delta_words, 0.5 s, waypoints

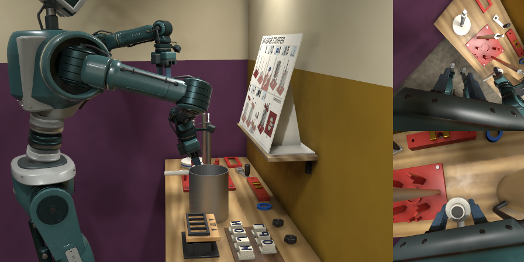R 4 433 1442, 29 96 5, 17 0 -99, 47. L -129 154 1710, 0 100 0, 62 0 -78, 40. Base. Camera 1326, 0 20 98, 100 1 0

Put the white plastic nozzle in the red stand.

R left 40 up 20 away 20 ccw 1 close 10 L left 1 down 1 tipaway 0 B500500500
